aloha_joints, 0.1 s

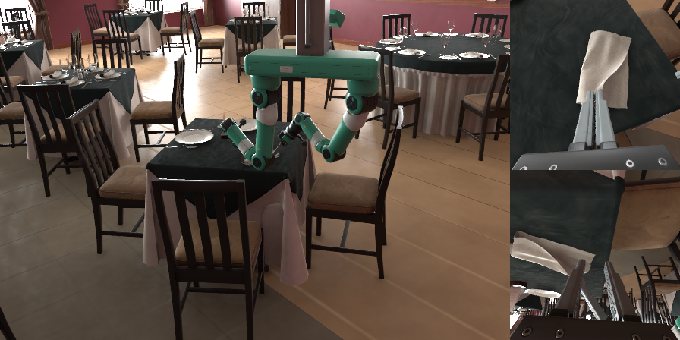R joints -53 23 98 -159 90 149, 220 239 827, 0 60 -80, -100 -1 0, 31. L joints 68 -2 130 -138 112 -56, 238 387 823, 63 -11 -77, -17 -99 0, 2. Torso joints 199. Base. Camera -1861 -416 1757, 85 31 -42, 33 -94 -4
[1.195, -0.029, 2.266, -2.400, 1.953, -0.973, 0.02, -0.926, 0.395, 1.718, -2.770, 1.573, 2.595, 0.38, 0.199, 0.000, 0.000, 0.000]

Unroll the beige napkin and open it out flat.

[1.236, 0.043, 2.202, -2.373, 1.962, -0.977, 0.03, -0.993, 0.497, 1.486, -2.804, 1.421, 2.612, 0.38, 0.199, 0.000, 0.000, 0.000]
